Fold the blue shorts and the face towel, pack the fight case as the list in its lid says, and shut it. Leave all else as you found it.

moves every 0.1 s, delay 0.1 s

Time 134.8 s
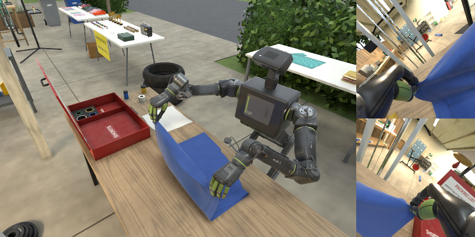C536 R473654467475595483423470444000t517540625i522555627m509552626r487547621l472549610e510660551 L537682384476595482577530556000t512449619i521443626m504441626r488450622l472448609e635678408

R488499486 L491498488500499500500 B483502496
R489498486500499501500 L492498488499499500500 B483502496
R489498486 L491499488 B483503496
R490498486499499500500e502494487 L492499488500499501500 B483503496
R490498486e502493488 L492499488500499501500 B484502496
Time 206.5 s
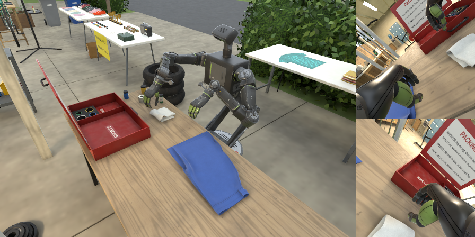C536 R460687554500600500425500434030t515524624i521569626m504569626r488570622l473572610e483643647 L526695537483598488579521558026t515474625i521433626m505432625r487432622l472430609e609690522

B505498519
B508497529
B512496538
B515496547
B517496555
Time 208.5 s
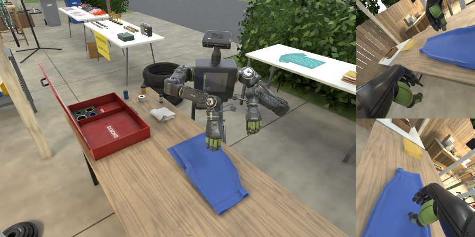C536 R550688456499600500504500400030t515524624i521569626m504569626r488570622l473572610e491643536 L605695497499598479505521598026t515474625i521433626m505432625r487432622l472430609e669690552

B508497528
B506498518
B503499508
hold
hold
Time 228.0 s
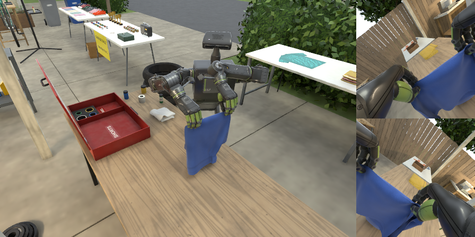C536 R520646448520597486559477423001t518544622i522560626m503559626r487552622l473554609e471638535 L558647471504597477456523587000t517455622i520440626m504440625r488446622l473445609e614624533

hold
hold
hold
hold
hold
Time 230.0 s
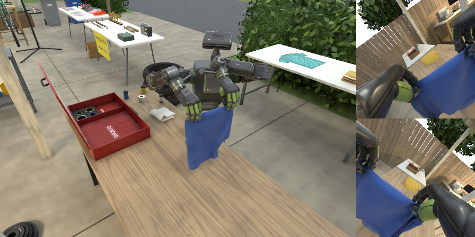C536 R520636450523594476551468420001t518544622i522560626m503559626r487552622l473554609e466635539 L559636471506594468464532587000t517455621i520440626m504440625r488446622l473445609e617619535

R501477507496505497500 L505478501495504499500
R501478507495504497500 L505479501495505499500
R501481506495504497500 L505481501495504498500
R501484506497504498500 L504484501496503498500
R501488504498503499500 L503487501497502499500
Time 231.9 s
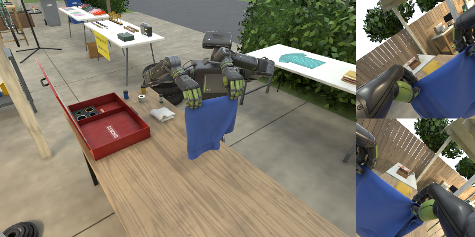C536 R520624453525590466541458419001t517544622i522560626m503559626r487552622l473554609e463632542 L561624470505590458473542587000t517455621i520440626m504440625r488446622l473445609e620615537

B502496481
B502493471
B503490462
B504488453
B504487444
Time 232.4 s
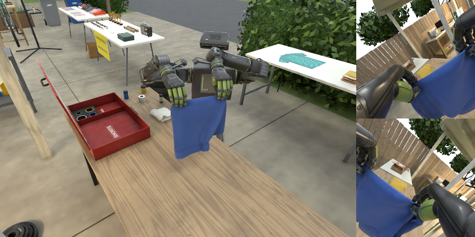C536 R497624458521590463531458415001t517544622i522560626m503559626r487552622l473554609e451632553 L540624470500590457484542589000t517455621i520440626m504440625r488446622l473445609e607615529

B504485437
B505483432
B506482427
B506481423
B506480420
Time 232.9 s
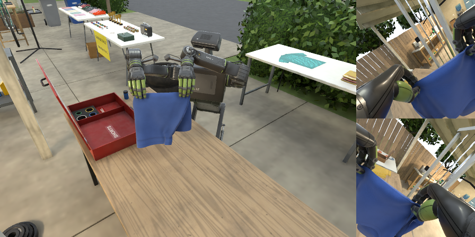C536 R449624479511590459508458410001t517544622i522560626m503559626r487552622l473554609e430632582 L494624479489590459508542590000t517455621i520440626m504440625r488446622l473445609e574615519

B505480420
B505480420
B505481420
B506482423
B506482427
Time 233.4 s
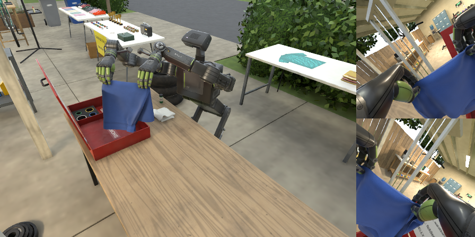C536 R403624517498590457481458411001t516544622i522560626m503559626r487552622l473554609e416632621 L446624503478590464534542584000t518455621i520440626m504441625r488446622l473445609e535615518

B505483433
B504485438
B504487445
Rl500499500 B504488453
L503498499 B503490463
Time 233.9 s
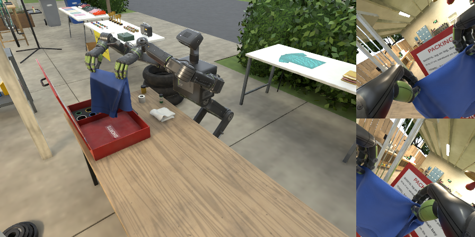C536 R378624553488590459462458418001t516544622i522560626m503559626r487552622l473554609e414632651 L417624530470590470552542574000t518455621i520440626m504441625r488446622l473445609e506615524

B502493472
B501496482
B501498491
hold
hold
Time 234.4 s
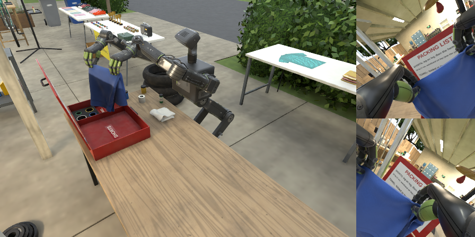C536 R373624563486590460457458420001t516544622i522560626m503559626r487552622l473553609e414632660 L410624538468590471556542571000t518455621i520440626m504441625r488446622l473445609e499615527

hold
hold
hold
hold
hold
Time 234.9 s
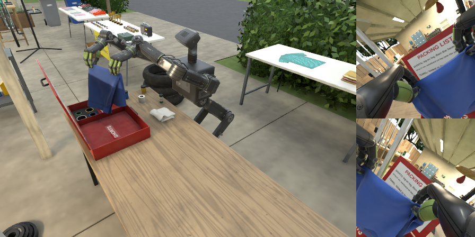C536 R372624563486590460457458420001t516544622i522560626m503559626r487552622l473553609e414632660 L410624538468590471556542571000t518455621i520440626m504441625r488446622l473445609e499615527

hold
hold
L502499500
hold
hold
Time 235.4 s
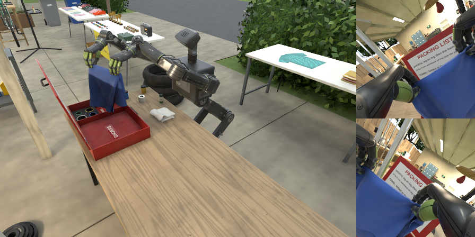C536 R372624563486590460457458420001t516544622i522560626m503559626r487552622l473553609e414632660 L410624538468590472556542571000t518455621i520440626m504441625r488446622l473445609e499615527

hold
hold
hold
hold
hold
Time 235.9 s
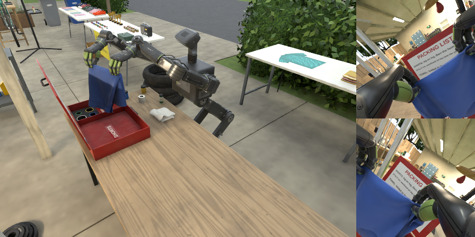C536 R372624563486590460457458420001t516544622i522560626m503559626r487552622l473553609e414632660 L410624538468590472556542571000t518455621i520440626m504441625r488446622l473445609e499615527

hold
hold
hold
hold
hold
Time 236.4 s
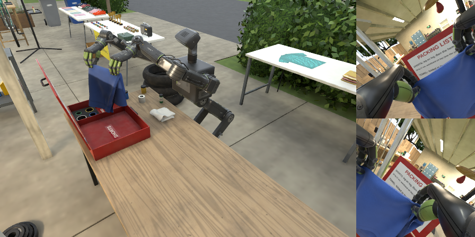C536 R372624563486590460457458420001t516544622i522560626m503559626r487552622l473553609e414632660 L410624538468590472556542571000t518455621i520440626m504441625r488446622l473445609e499615527

hold
hold
hold
hold
hold
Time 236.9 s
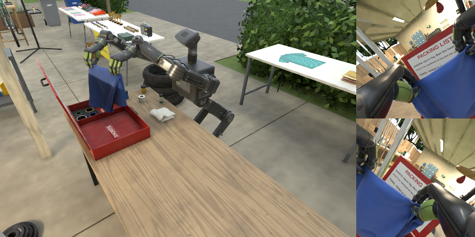C536 R372624563486590460457458420001t516544622i522560626m503559626r487552622l473553609e414632660 L410624538468590472556542571000t518455621i520440626m504441625r488446622l473445609e499615527

hold
hold
hold
hold
hold
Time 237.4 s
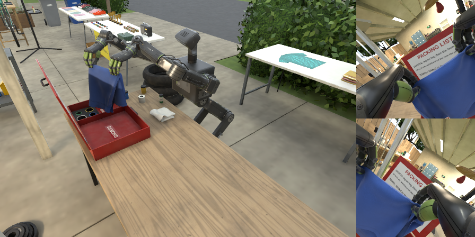C536 R372624563486590460457458420001t516544622i522560626m503559626r487552622l473553609e414632660 L410624538468590472556542571000t518455621i520440626m504441625r488446622l473445609e499615527

hold
hold
hold
hold
hold
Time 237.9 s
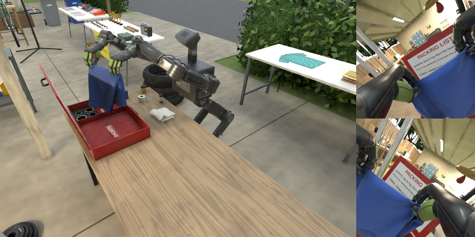C536 R372624563486590460457458420001t516544622i522560626m503559626r487552622l473553609e414632660 L410624538468590472556542571000t518455621i520440626m504441625r488446622l473445609e499615527

hold
hold
hold
hold
hold
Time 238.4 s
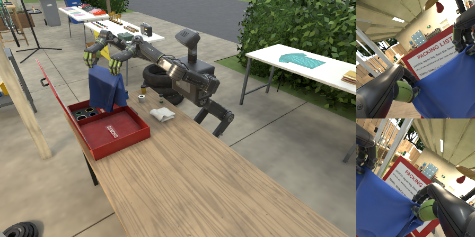C536 R372624563486590460457458420001t516544622i522560626m503559626r487552622l473553609e414632660 L410624538468590472556542571000t518455621i520440626m504441625r488446622l473445609e499615527

hold
hold
hold
hold
R503498498500501500500 L502498496500501500500
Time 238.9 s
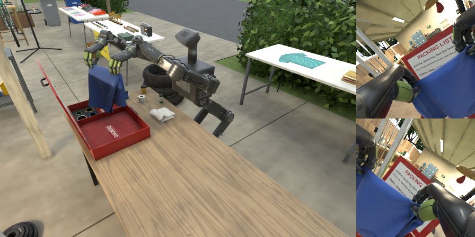C536 R372624563486590460457458420001t516544622i522560626m503559626r487552622l473553609e414632660 L410624538468590472556542571000t518455621i520440626m504441625r488446622l473445609e499615527

R503499495500502500500 L501498492500502500500
R504499490499503501500 L501499486500503501500
R505498487499504501500 L500499481499504501500
R506498485499505501500 L499499477499505501500
R505498483499506501500 L498499475499506501500i500519492
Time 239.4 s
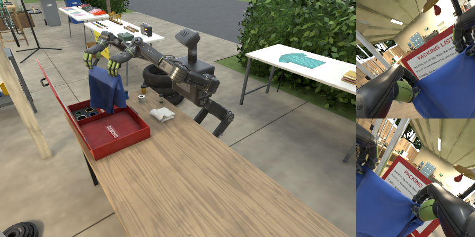C536 R374624558483590460452456424001t515544622i522560626m503559626r487552622l473553609e414631657 L409624530466590473560543567000t518455621i520440626m504441625r488446622l473445609e502618521

R504499482499507501500 L497499475499506501500
R503499483499507501500 L497499475499506502500
R503499484499506501500 L496500476499507502500
R501500485498506501500 L495500477499507501500
R500500485498507501500 L493499479499506501500
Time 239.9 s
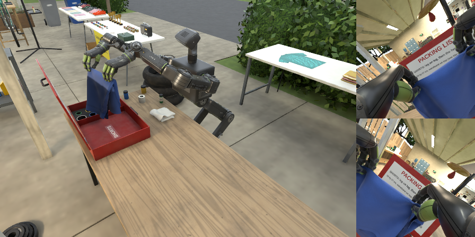C536 R374624549478589460445455430001t515544622i522560626m503559626r487552622l473553609e415629651 L406625518462589475567545559000t518455621i521440626m504441625r488446622l473445609e505622515

R498500486499507501500 L492500481499506502500e504506493
R497501487499505502500 L491501482499506502500
R496502487499504502500 L490502481499504502500i499519493
R494505487498504502500 L488505482499503502500
R492508486498504502500 L487508483499503502500
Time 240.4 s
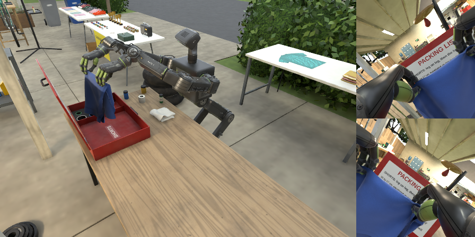C536 R371626541471587461439451437001t515544622i522559626m503559626r487552622l473553609e416629643 L399627507457588478571548551000t519455622i522440626m504441625r488446622l473445609e506626511

R491512487498504502500e501503488 L487511483499504503500r500501500
R492514487499503502500 L488513483498504503500t500478489i498519492
R493514488498503502500 L489515484498503502500
R493515489498503502500 L490516486499503502500
R493517491499503501500 L491517490499503502500
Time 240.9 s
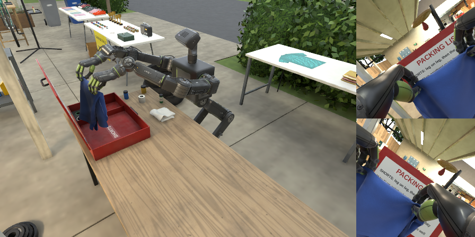C536 R366635534466585460437448443001t515544622i522559626m503559626r487552622l473553609e416632637 L392635498453586479573552545000t519455622i522440626m504441625r488447622l473445609e504633510

R494517493499502501500 L493516492499502502500
R495518495499501501500 L495518494499501502500
R496519496499500501500 L496520495e500510497
R496519497499500501500 L496519497
R497517498 L497517498
